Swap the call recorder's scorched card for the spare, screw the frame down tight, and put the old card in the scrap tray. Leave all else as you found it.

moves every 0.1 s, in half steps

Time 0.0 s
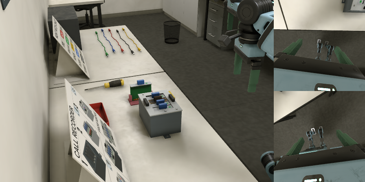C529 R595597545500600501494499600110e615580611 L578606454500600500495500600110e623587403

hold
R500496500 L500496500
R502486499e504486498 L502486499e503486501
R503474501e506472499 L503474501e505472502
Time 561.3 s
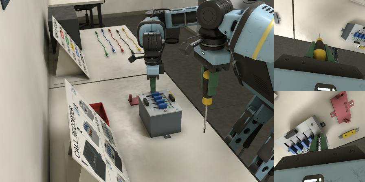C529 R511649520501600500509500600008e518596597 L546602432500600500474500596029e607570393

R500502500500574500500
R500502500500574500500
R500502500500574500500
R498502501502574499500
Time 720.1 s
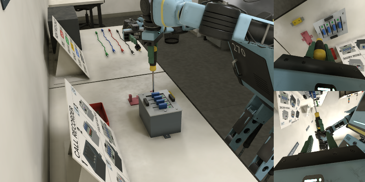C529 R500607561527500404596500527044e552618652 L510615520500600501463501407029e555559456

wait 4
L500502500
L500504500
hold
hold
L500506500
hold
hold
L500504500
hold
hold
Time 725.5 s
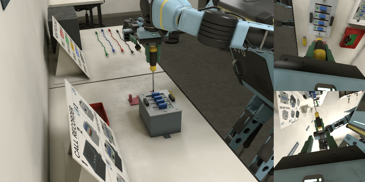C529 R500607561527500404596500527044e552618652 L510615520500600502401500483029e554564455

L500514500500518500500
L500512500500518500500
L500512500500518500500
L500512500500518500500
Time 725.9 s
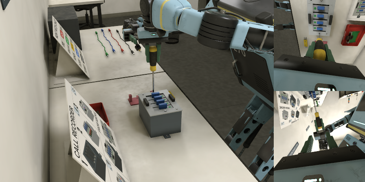C529 R500607561527500404596500527044e552618652 L510615520500600502400500492029e553565455

L500514500500518500500
L500514500500518500500
L500512500500518500500
L498500501500498500500
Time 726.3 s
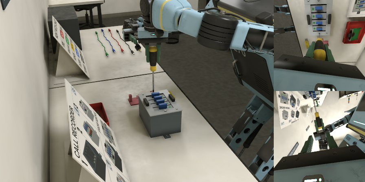C529 R500607561527500404596500527044e552618652 L510615520500600502400500499029e553565455

hold
hold
L500500500
hold
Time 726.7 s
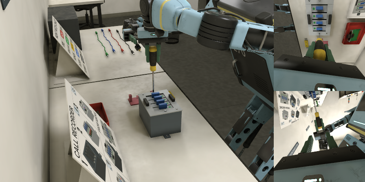C529 R500607561527500404596500527044e552618652 L510615520500600502400500496029e553565455

hold
L500506500
L500512500
L500516500
hold
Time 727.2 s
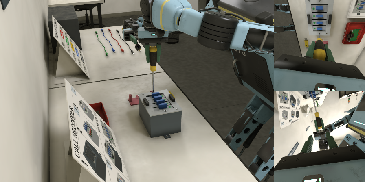C529 R500607561527500404596501527044e552618652 L511615520500600502400500496029e553565455

hold
L498514501
hold
hold
L498512501500502500500
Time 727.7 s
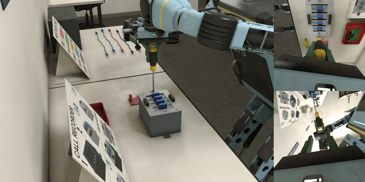C529 R500607561527500404596500527044e552618652 L510615520500600502400500496029e553565455

L498512501500506500500
L498512501500506500500
L498514501500506500500
L498514501500506500500
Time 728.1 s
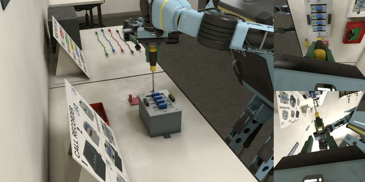C529 R500607561527500404596500527044e552618652 L510615520500600501400500499029e553565455

L498514501500508500500
L500512500501510502500
L498500501500500500500
hold
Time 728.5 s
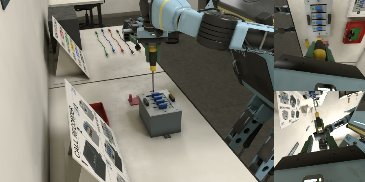C529 R500607561527500404596500527044e552618652 L510615520501600501400501499029e553565455

hold
hold
hold
R500500496500500500505 L500496500
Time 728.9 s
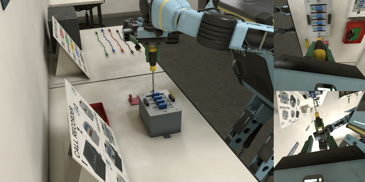C529 R500607561527500404596500527044e552618652 L510615520501600501400501500029e553565456

R502500490 L500490500
R506500484 L500480500
R509500481500500500497 L500472500500504500500
R508502477 L502478499500516500500
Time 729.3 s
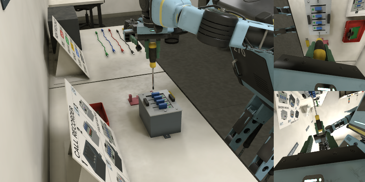C529 R501607557527500404596500527046e551618651 L510610520501600501400501503029e554564456

R505502476 L503482501498526501500
R506502474 L500486500497532499500
R507500475 L500488500497532499500
R507500475 L498492496499532498500
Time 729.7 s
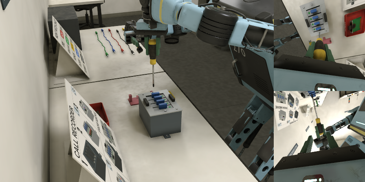C529 R502607551527500404596500527046e550620649 L510607520501600500404501526029e554563457

R507500475 L503492497500534500500
R509500475 L503492501497534499500
R509500475 L501490502497532499500
R507502475 L500492500499532498500
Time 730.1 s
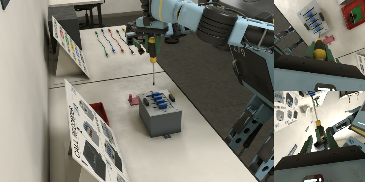C529 R504607546527500404596500527046e549621647 L511606520502600498413502550029e554562458

R504502474 L502492495500532500500
R505500472 L504492498498532501500
R508500473 L501492502497532499500
R509500475 L500494500499534498500
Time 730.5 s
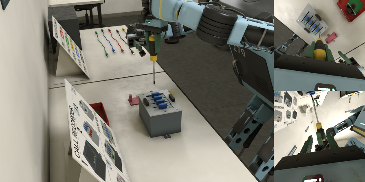C529 R505607540527500404596500527046e547623644 L511604520501600497426503568029e554562459

R507500475 L499494498499534498500
R506500474 L503492497498532501500
R507500475 L502490499498532501500
R507500475 L499490503497532499500
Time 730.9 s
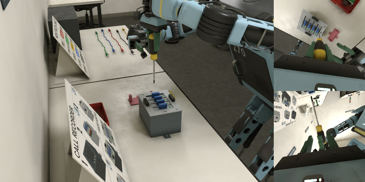C529 R507607534527500404596500527046e545624642 L512602520501600496449504586029e554562459

R509502475 L500492500499532498500
R507502475 L501494497500530500500
R507500475 L502494499498526501500e506484499
R509500475 L500494500497520499500
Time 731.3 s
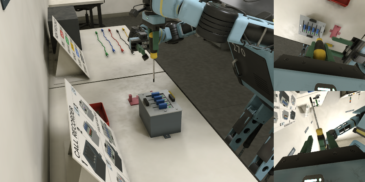C529 R509607528527500404596500527046e544625639 L512601520500600494468505595029e554560459

R509500475 L498494501499514498500e506482504
R507502475 L500500500500508500500
R507500475
R509500475
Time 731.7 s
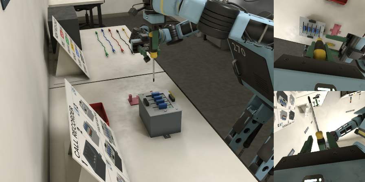C529 R510608523527500404596500527046e542626636 L512600520500600494473506596029e555558460

R509498475
R506500478
R505500481e491496495
R505500485
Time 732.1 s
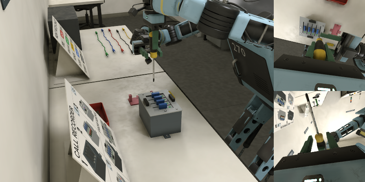C529 R512608518527500404596500527046e540626633 L512600520500600494473506596029e555558460

R504500490
R502500495
hold
hold
R500500500
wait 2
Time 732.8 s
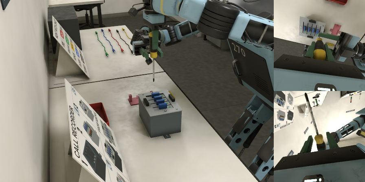C529 R512608517527500404596500527046e539626632 L512600520500600494473506596029e555558460

hold
R500500500500502500460
R500500500500502500460
R500500500500500500460
hold
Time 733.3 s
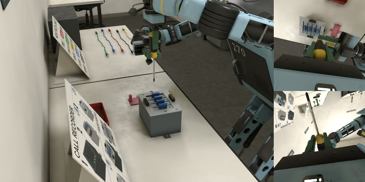C529 R512608517526500403597500526026e540626632 L512600520500600494473506596029e555558460

hold
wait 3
L497500499500500500531
hold
hold
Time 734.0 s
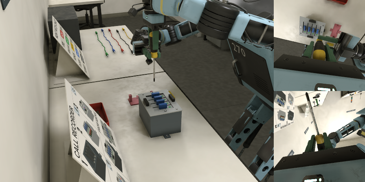C529 R512608517526500403597500526026e540626632 L512600520500600494473506596045e555558460

hold
hold
hold
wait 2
L502486499
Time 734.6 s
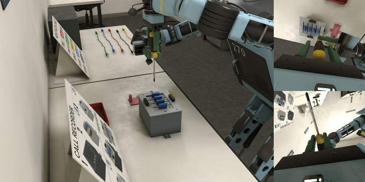C529 R512608517526500404596500526026e540626632 L512600520500600494473506596060e555558460

L501470502
L502454504e510470513
L502442504e517452519
L499428503e522444526
